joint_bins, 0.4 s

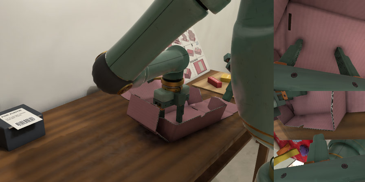R joints -5 0 -17 122 83 -130 67, 271 -26 101, -9 62 -78, 12 -77 -63, 0. L joints 39 32 -72 103 75 -103 107, 350 131 15, 0 0 -100, 15 -99 0, 69. Torso joints 390. Base. Camera -317 619 463, 81 -44 -38, -48 -88 0

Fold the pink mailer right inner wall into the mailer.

114 121 133 114 105 153 90 1 128 128 128 128 128 128 128 161 128 128 128 128
